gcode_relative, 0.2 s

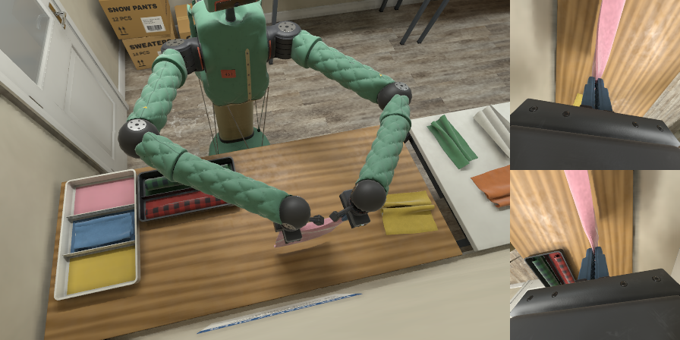R 907 8 382, 0 0 -100, 100 -2 0, 3. L 909 220 383, 0 0 -100, -100 1 0, 4. Base. Camera 1075 -143 1272, -42 11 -90, 23 97 1

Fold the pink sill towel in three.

T1 G91 G1 X-12.0 Y-1.6 Z-28.3 A-0.1 B-0.7 C0.0 S0.0
T2 G91 G1 X-11.6 Y2.3 Z-27.7 A0.0 B-0.3 C0.0 S4.7
